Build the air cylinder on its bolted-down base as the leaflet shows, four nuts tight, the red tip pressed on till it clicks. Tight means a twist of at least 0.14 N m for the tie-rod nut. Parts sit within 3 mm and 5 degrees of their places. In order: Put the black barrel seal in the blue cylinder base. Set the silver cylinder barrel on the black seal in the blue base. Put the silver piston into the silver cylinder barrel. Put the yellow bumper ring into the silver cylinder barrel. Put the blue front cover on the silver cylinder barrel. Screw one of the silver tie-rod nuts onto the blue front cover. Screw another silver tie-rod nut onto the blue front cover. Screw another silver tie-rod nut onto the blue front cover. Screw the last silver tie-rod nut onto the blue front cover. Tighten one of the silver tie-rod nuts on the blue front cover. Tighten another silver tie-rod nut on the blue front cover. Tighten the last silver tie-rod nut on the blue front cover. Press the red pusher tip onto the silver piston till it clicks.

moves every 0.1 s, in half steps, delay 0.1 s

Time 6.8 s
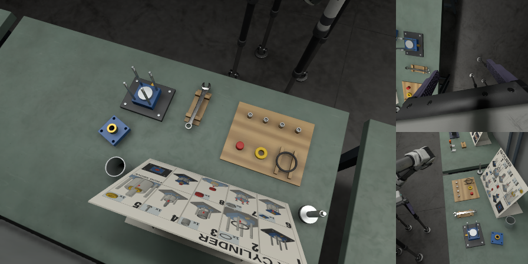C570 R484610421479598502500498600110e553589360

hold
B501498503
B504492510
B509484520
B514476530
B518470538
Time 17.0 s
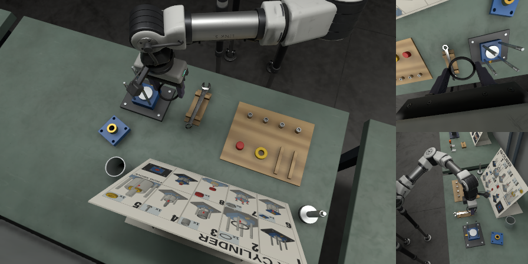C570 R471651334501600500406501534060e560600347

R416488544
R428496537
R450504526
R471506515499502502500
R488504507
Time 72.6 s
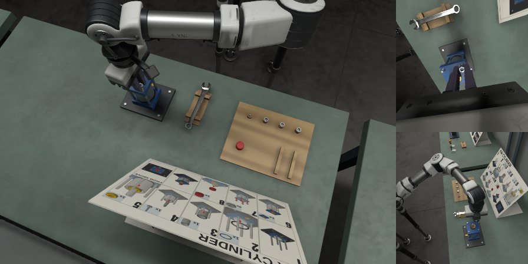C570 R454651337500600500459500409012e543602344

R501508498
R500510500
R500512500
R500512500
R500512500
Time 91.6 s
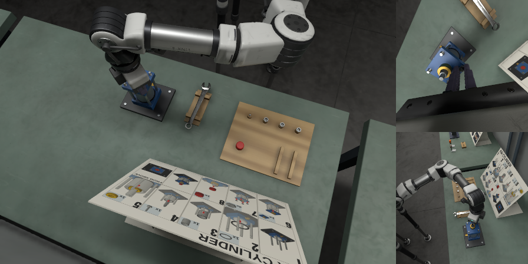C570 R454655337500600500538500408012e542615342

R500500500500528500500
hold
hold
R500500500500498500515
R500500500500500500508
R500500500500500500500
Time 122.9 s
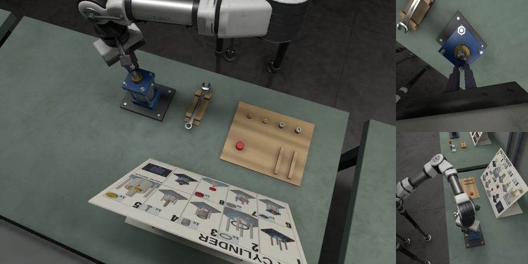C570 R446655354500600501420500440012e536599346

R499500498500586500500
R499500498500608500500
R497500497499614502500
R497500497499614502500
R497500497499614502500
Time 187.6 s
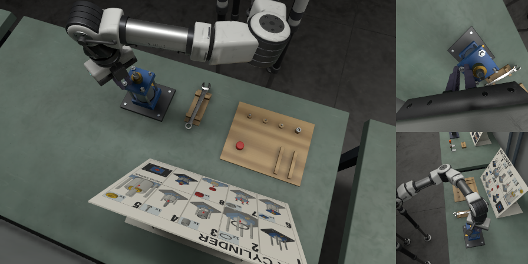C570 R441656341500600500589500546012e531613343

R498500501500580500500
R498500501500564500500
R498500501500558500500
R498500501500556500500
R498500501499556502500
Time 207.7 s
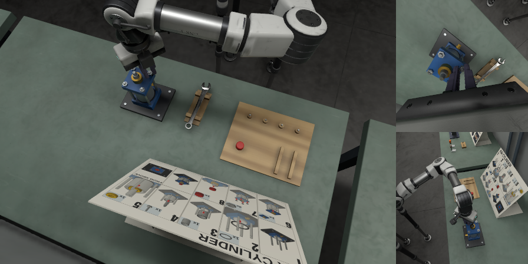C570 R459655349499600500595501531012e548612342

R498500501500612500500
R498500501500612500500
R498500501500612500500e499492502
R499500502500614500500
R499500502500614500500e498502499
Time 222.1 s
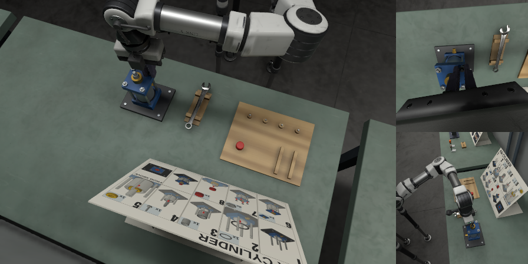C570 R458656349500600500596500472012e548612342

R498500501500614500500
R498500501500612500500
R500500500500606500500
R500500500500568500500
R498500499500528500500
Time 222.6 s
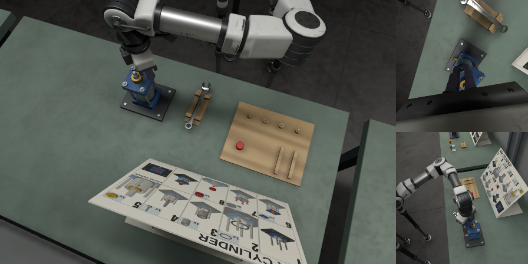C570 R458656349500600500522500402012e547614342

hold
hold
R500500500500498500515
R500500500500498500508
hold
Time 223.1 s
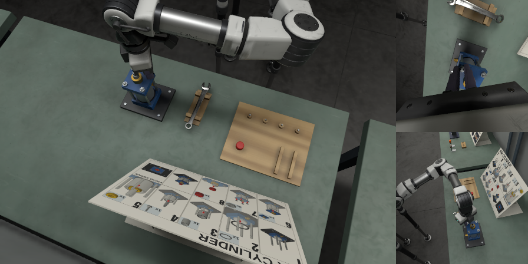C570 R458656349500600500517500401012e547614342

hold
R500500500500492500500
R500500500500456500500
R500500500500414500500
R500500500500392500500
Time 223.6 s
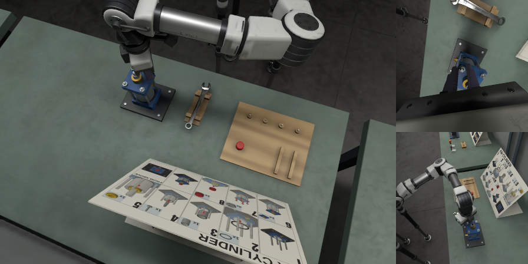C570 R458656349500600500537500407020e547612342

R500500500500388500500
R500500500500388500500
R500500500499386502500
R500500500499386502500
R500500500502388501500e506466510
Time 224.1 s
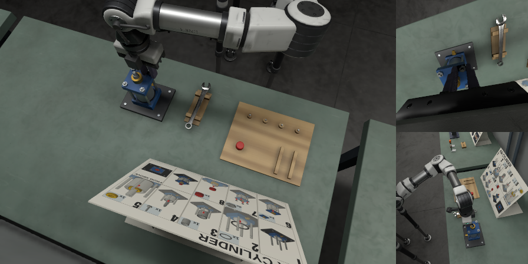C570 R458656349499600500598501481020e549606344

R500500500502388501500
R500500500500386500500
R500500500500386500500
R500500500500388500500e502496501
R500498500500388500500
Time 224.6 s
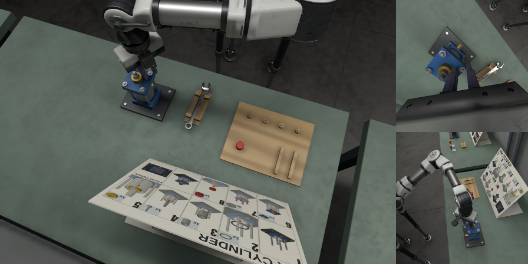C570 R458656349500600500568500573020e549599346

R500500500500388500500e502498501
R500500500500388500500e501508498
R500500500499388502500
R500500500499386502500e500502500
R500498500500386500500e501504498
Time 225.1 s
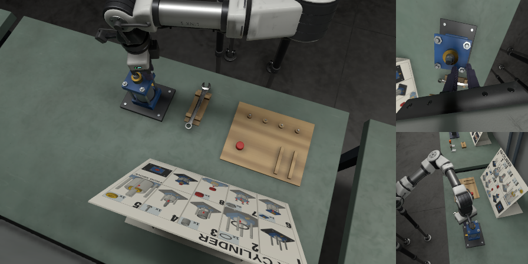C570 R458656349499600500486500599020e549599346

R500500500500388500500
R500500500500388500500e498502499
R500500500500388500500e501506498
R500502500502388501500e500500500
R500500500500386500500e501504498
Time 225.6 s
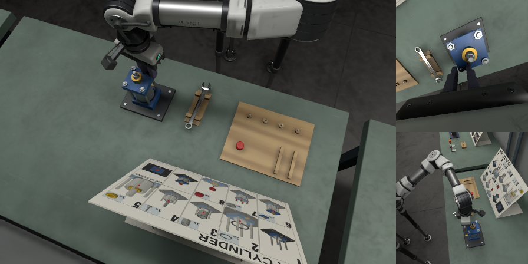C570 R458656349500600500405500531020e549599346

R500500500500386500500
R500500500500388500500e498502499
R500500500500394500500e499506498
R500500500500432500500
R500500500500472500480
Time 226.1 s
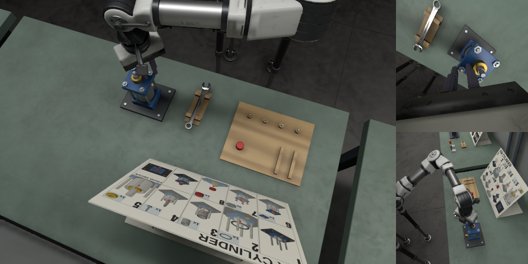C570 R458656349499600500420500440020e549600346

hold
hold
hold
hold
hold
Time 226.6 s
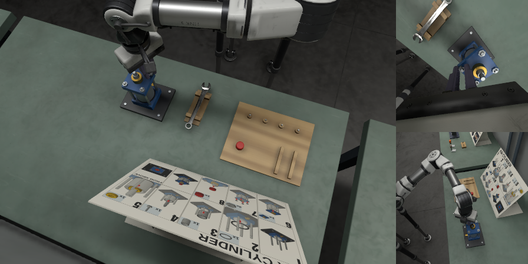C570 R458656349500600500423500436012e549599346

R500500500500508500500
R500500500500548500500
R500500500500590500500
R498500499500612500500
R498500499500616500500
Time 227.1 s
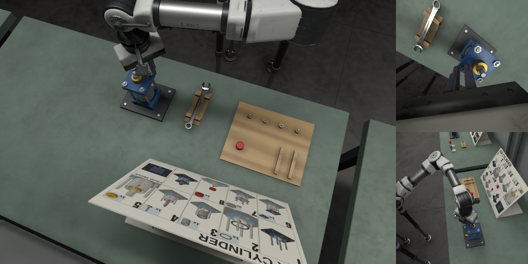C570 R458656349500600500404500473012e549603344

R498500499500616500500e496534491
R498500499500616500500
R498500499499616502500
R498500499499616502500
R498500499500616500500
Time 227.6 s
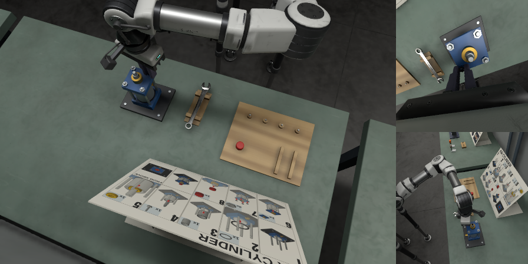C570 R459656349500600500428500569012e548610343

R498500499500616500500e501508498
R498500499500618500500e504494501
R498500499499618502500
R498500499499616502500
R498500501500616500500e498502499
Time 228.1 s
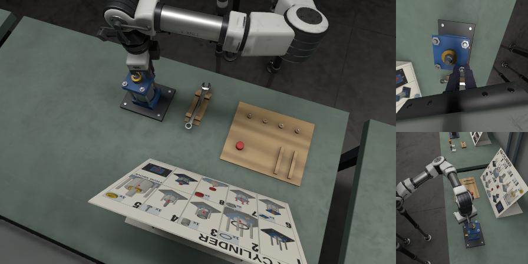C570 R459656349499600500523500597012e548613342

R498500501500616500500e499490502
R498500501500618500500
R498500501500618500500
R498500501500614500500e499490502
R498500501500592500500
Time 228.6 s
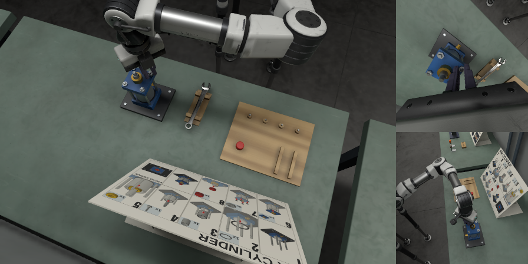C570 R459656349500600500596500529012e548612342

R498500501500570500500
R498500501500560500500
R498500501500558500500
R498500501500558500500
R498500501499554502500
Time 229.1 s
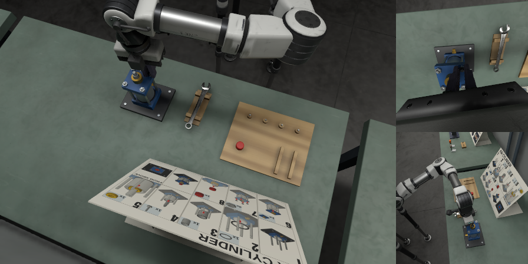C570 R458656349500600500597500475012e547613342

R498500501501536502500
hold
hold
hold
R498500501500502500515
R498500501500502500507
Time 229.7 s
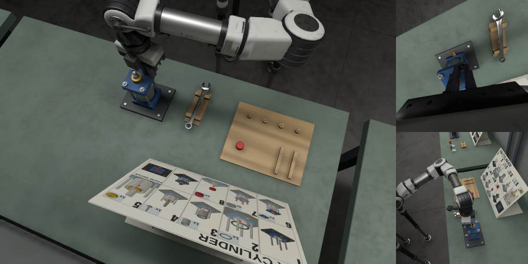C570 R458656349500600500587500451012e547614342

hold
hold
hold
hold
hold
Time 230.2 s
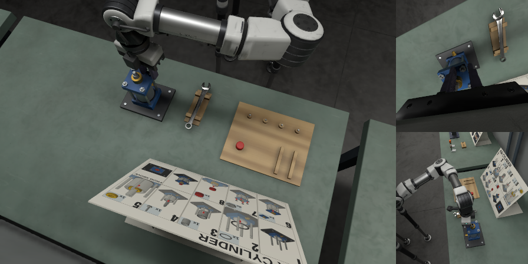C570 R458656349500600500587500451023e547614342

hold
hold
hold
R502490501e505480503
R502480501500498500500e504464507
R500466500500494500500e506454510
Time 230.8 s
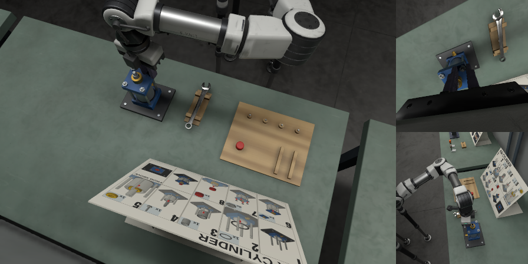C570 R458655349500600500587500451019e547613342

R500458500500488500504e501456511
R499452498500480500500
R499454498500474500500
R496464491500468500500
R494480484500466500497
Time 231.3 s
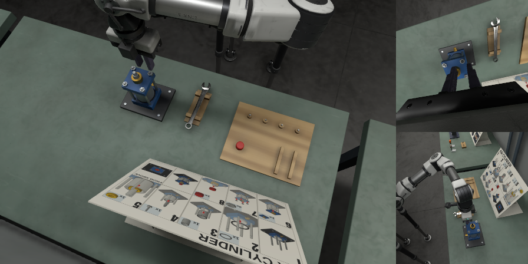C570 R458643349499600500595501468023e547602345

R492494475500464500500
R490504468500464500500
R487510463500462500500
R485514463500464500500
R487518470500464500500
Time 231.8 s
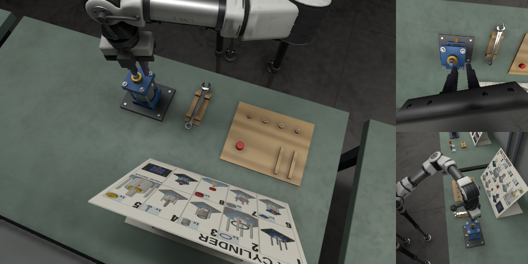C570 R455644340500600500600500501020e544600345

R490522477500464500500
R494528484500466500500
R496532491500470500500
R499532496500476500500
R501530498500484500500
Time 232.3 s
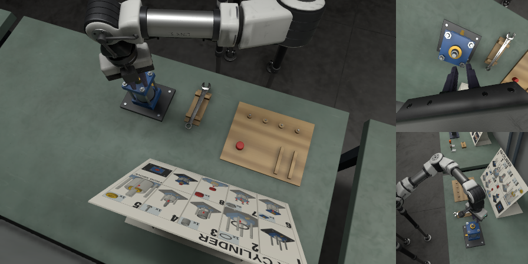C570 R454650337500600501596500527020e543602345

R502526501500492500500
R500520500499496502500
R500512500
R500506500
hold
